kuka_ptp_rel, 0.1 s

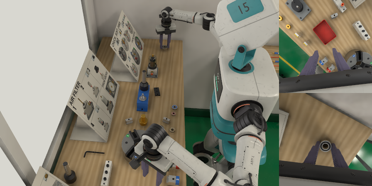R joints 77 75 -84 49 -88 83 -135, 405 -686 22, 0 0 -100, -95 -33 0, 40. L joints 117 78 -100 107 -80 104 -91, 390 412 188, 0 0 -100, 86 -52 0, 50. Torso joints 360. Base. Camera 365 896 1105, 10 -71 -70, -99 -13 -1

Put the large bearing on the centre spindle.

R: PTP_REL {A1 1.01, A2 0.19, A3 0.38, A4 0.13, A5 -0.67, A6 1.20, A7 -0.01}
R: GRIP(30.4)
